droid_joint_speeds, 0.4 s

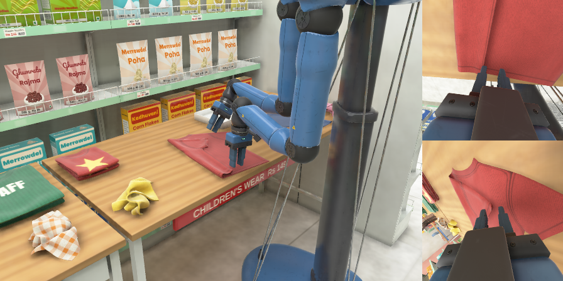R joints 48 -8 107 36 -95 9, 387 -365 854, 46 36 -81, -64 -50 -58, 27. L joints -57 -4 107 -6 -104 3, 276 -48 836, 8 6 -100, -79 -61 -10, 27. Torso joints 721. Base. Camera 295 1164 1454, 6 -92 -40, -100 -6 -1

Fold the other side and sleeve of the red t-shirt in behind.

[-0.13, 0.02, 0.32, -0.40, -0.29, 0.21, 0.72, 0.06, 0.04, 0.20, 0.20, -0.22, -0.02, 0.71, 0.000, 0.000, 0.000, 0.000]
